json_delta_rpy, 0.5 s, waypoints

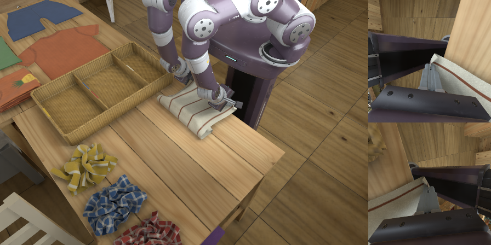R 117 -122 52, -65 0 -76, -76 0 65, 2. L 122 79 50, -65 0 -76, 76 0 -65, 2. Base. Camera 743 462 831, -42 -44 -79, -72 69 -1

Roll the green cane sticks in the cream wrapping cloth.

{"right": {"position": {"x": 19.8, "y": 0.5, "z": -24.0}, "rotation": {"roll": 0.2, "pitch": -12.6, "yaw": -0.1}, "grip": 0.00}, "left": {"position": {"x": 21.2, "y": -0.9, "z": -22.0}, "rotation": {"roll": 0.1, "pitch": -12.5, "yaw": 0.2}, "grip": 0.00}, "base": {"forward": 0.4, "left": 0.0, "turn_left": 0.0}}
